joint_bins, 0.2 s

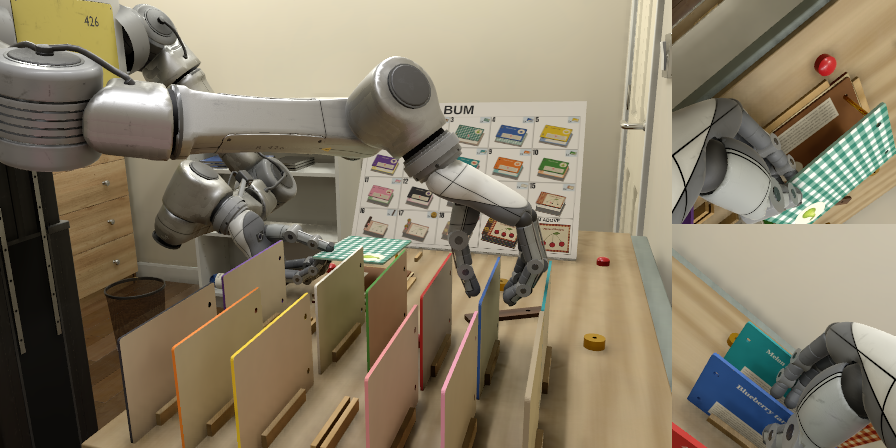R joints 66 37 -67 74 47 -59 53, 831 -158 954, 0 0 -100, 100 9 0, 24, tips 15 30 135, 25 71 136, 6 71 136, -12 71 132. L joints 33 18 -78 111 -21 -98 -97, 559 9 919, 100 2 5, -4 -8 100, 0, tips 17 -43 135, 25 -58 136, 6 -57 134, -11 -53 131. Torso joints 773. Base. Camera 912 -821 1198, -36 90 -25, 93 36 -4

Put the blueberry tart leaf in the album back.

128 128 128 128 128 128 128 60 128 128 128 128 128 128 128 128 128 128 128 128 127 128 128 127 127 130 130 0 128 129 128 128 128 128 128 128 128 128 128 128 128 128 128 128
